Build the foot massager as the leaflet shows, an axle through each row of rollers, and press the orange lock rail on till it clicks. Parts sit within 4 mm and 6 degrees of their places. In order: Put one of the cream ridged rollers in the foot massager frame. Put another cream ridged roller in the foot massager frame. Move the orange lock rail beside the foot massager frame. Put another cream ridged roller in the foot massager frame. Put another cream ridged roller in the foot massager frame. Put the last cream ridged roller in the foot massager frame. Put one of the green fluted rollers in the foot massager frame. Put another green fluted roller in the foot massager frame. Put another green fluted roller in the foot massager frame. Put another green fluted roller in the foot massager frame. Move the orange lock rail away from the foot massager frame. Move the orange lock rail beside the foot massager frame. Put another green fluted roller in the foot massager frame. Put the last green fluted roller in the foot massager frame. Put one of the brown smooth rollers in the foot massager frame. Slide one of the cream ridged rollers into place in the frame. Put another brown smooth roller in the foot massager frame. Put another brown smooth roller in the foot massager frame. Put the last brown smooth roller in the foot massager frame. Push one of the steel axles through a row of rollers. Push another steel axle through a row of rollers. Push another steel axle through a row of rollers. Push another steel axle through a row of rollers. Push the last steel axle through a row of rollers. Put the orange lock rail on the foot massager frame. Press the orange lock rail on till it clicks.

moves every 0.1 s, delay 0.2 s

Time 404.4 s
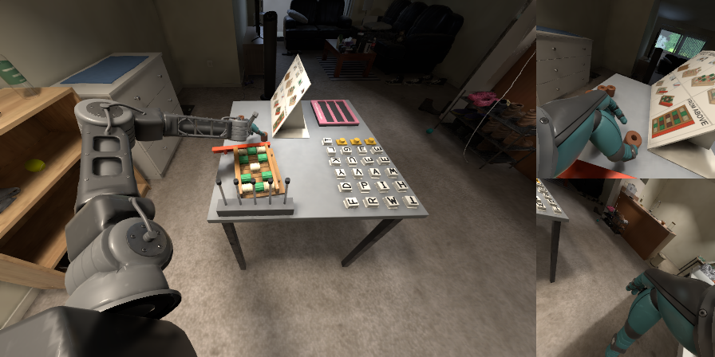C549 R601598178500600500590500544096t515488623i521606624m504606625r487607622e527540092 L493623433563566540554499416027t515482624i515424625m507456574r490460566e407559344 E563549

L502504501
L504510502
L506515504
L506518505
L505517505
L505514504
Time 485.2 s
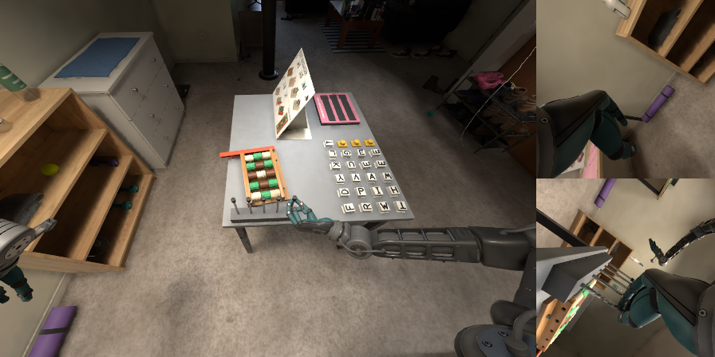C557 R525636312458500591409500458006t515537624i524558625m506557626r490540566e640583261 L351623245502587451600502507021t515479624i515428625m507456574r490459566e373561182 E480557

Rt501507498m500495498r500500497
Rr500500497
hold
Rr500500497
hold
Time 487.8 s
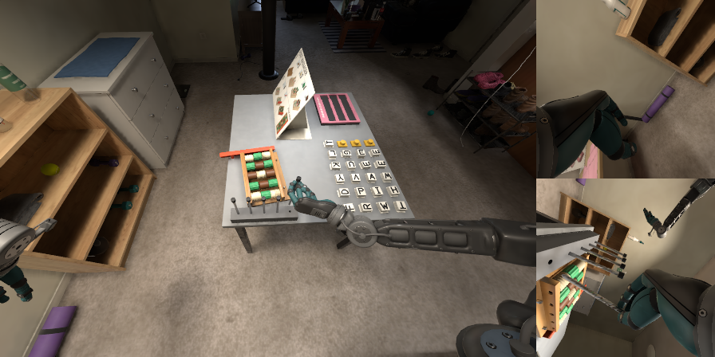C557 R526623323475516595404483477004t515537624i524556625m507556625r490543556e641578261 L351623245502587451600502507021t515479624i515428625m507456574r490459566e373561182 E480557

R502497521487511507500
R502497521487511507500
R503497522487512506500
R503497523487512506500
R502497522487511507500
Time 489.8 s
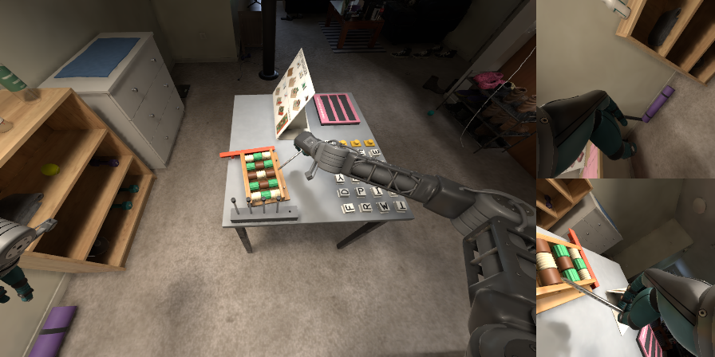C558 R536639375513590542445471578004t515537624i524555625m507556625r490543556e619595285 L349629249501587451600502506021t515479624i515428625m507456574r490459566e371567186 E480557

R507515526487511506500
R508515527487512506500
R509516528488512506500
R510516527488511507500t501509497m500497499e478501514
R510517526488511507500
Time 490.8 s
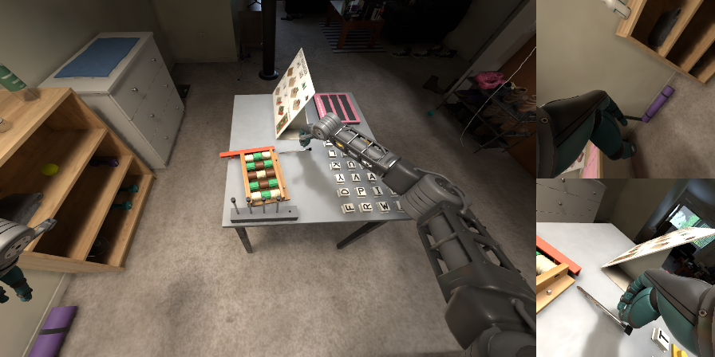C557 R544651394501600501479499598000t516543623i524553625m506553624r490543556e600593294 L351623245502587451600502507021t515479624i515428625m507456574r490459566e373561181 E480557

R502495499500499500500t499500502i500498501m500498501r500497510
Rt499499502
R504489502501500500500t500500502i500497501
Rt500503499i499498499m500498499
R498501499t501508497i499495498m500496498r500501498
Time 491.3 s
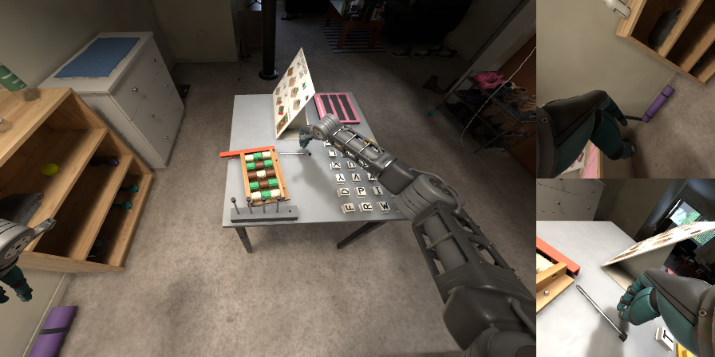C557 R544652395500600500480500598000t515541625i524552626m506551625r490540565e598594294 L351623245502587451600502507021t515479624i515428625m507456574r490459566e373561181 E480557

Rt500507497r500500497
Rt501508498r500500497
Rt501508498r500500497
hold
Rt501506498i500500499m500498500r500501498
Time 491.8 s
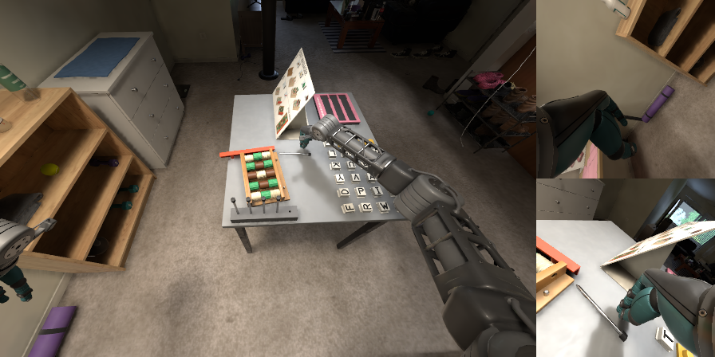C557 R544653395500600501480499598000t514541625i523548625m506550625r490540563e598594294 L351623245502587451600502507021t515479624i515428625m507456574r490459566e373561181 E480557

Rm500498499r500501500
Rm500498499
Rr500500502
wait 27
Ri501502501
Rt501504499i501506502
Rt500491502i501516504m499492490
Rt500474503i499534503m498487473r500499501
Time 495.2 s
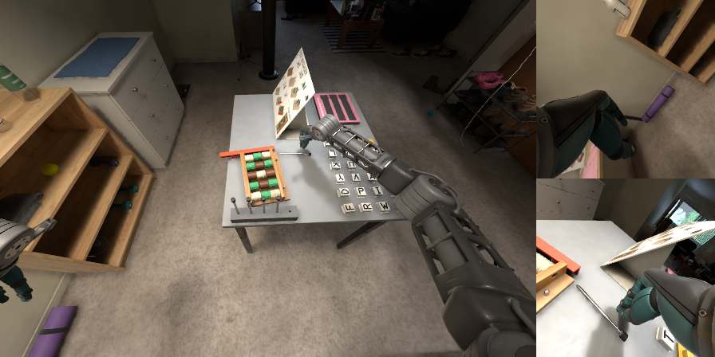C557 R544653395500600501480499598000t515542625i524550626m506550625r490541562e598594294 L351623245502587451600502507021t515479624i515428625m507456574r490459566e373561181 E480557

Rt497454500i493545499m499490459r500499503
Rt500459498i491541495m500499463
Rt501470495m501504479
Rm501505490r500500501
Rt500493498i499505498
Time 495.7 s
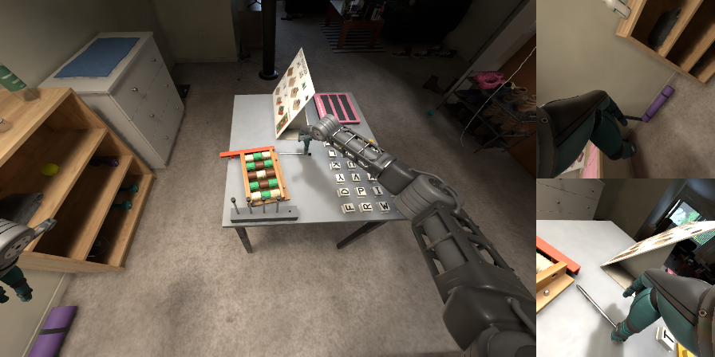C557 R544653395500600501480499598049t514502627i519594627m505538585r490540565e598594294 L351623245502587451600502507021t515479624i515428625m507456574r490459566e373561181 E480557

hold
hold
Rt500503501i499499500
R499501500500502500500t500505501i499498500
R498502499500504500500t500509501i499496500
R497503499500505500500i500498500
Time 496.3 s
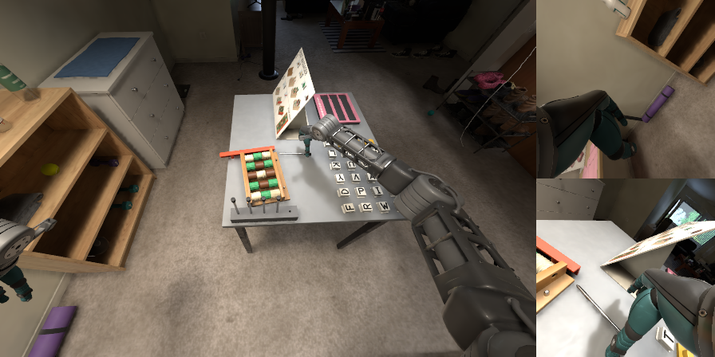C557 R544653395500600501480499598070t515488623i515602625m506543575r490540566e598594294 L351623245502587451600502507021t515479624i515428625m507456574r490459566e373561181 E480557

R497503500500506500500t500506500i500495499
R498503500500506500500t500506500i500496498
R498502500500505500500t500507499
R498503499499505500500t500506498i500494491
R497503500500505500500t500507493i500492488
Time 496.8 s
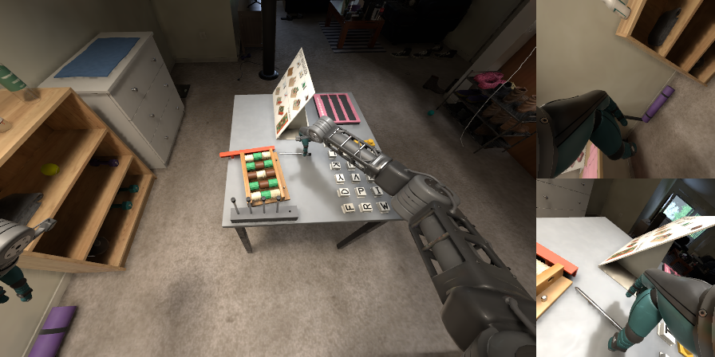C557 R543654395500600501490499599052t515500624i515590626m506543575r490540566e596595295 L351623245502587451600502507021t515479624i515428625m507456574r490459566e373561181 E480557

R497503500500506500500t500510486i500494490
R498503499500506500500t501510485i501493489
R498502499500505500500t501510489i501496493
R497502499500505500500t501509495i501491495
R497505499500505500500t500501500i500501500m500500499
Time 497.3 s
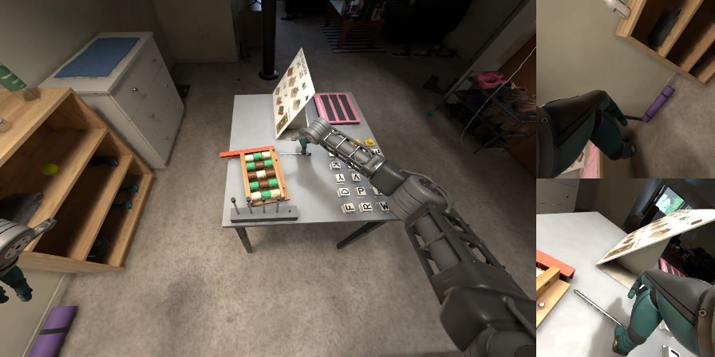C557 R541656394500600500500500600032t516514609i515579611m506543575r490540566e594596295 L351623245502587451600502507021t515479624i515428625m507456574r490459566e373561181 E480557

R496508499500504500500t500503499i501496499m500500497r500500498
R496510499t501503500i501495500m501500500r500500501
R495510499500501500500t501510499i501488499m500500501r500500501
R496510500t500500499i500499499m500500501r500500501
R496510500t500503499i500498499m500500497r500500498
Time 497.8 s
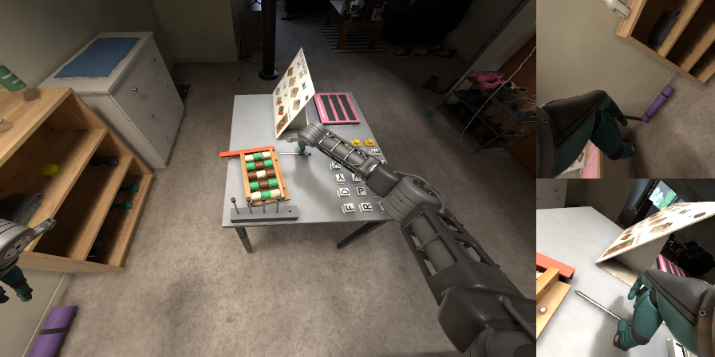C557 R540659394500600500506500600021t517522607i517572608m506543573r490540565e591598295 L351623245502587451600502507021t515479624i515428625m507456574r490459566e373561181 E480557

Rt500504500i500497500m500501500r500501500
Rt500497500i501497500m500500501r500501500
R500500500t500500499i501494499m500500499r500500499
Rt501503500i500498500m500500501r500499500
Rt501504501
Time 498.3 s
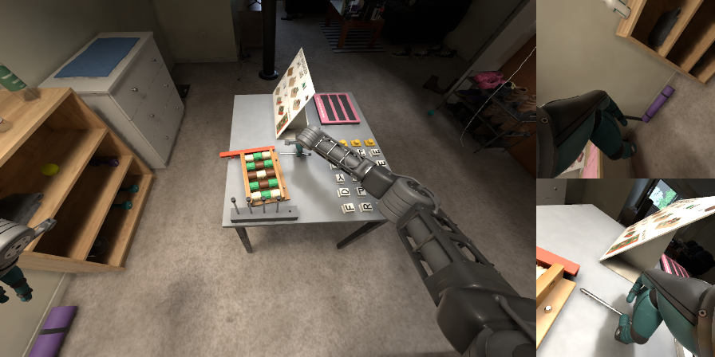C557 R538662394500600500506500600013t517527606i517566607m506544573r490541566e589599295 L351623245502587451600502507021t515479624i515428625m507456574r490459566e373561182 E480557

Rt501504501r500500501
R500501500t499500500
R500503500t500502499i501497499m500500499r500501499
R499506501t500499499i500499500m499500500r500500501
R499506501t500502500i500498500m500500501r500500501
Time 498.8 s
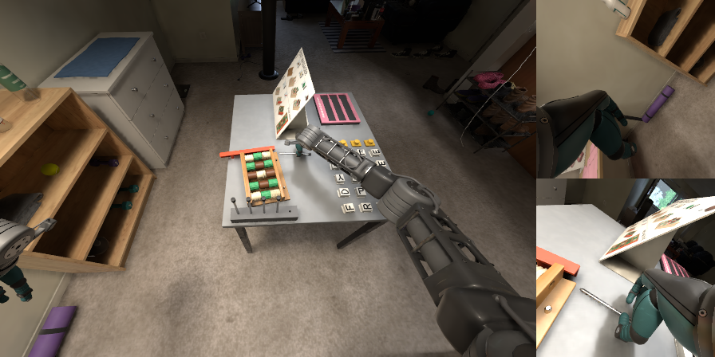C557 R538662394500600500506500600010t518529607i518564607m506544574r490540566e589599295 L351623245502587451600502507021t515479624i515428625m507456574r490459566e373561181 E480557

R499506501t500501500m500500501r500500501
R501506500t500503500i500500501
R501506500i500498499m500500499r500500499
R500506500t500500501i500499500m500501500
R499505500t500502499i500497499m500500499
